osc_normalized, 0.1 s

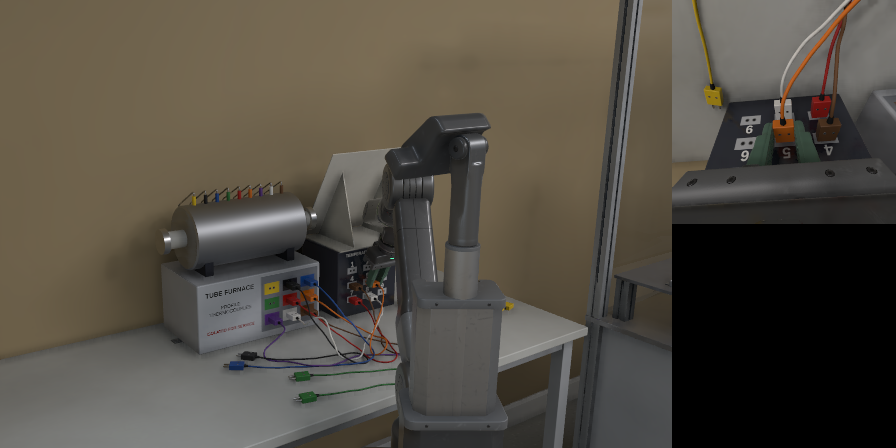R 727 58 103, 36 25 -90, -57 82 0, 24. Base. Camera -1227 217 781, 97 -2 -25, -2 -100 1

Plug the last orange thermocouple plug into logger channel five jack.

[0.010, 0.007, 0.002, 0.000, 0.000, 0.000, 1.00, 0.000, 0.000, 0.000]
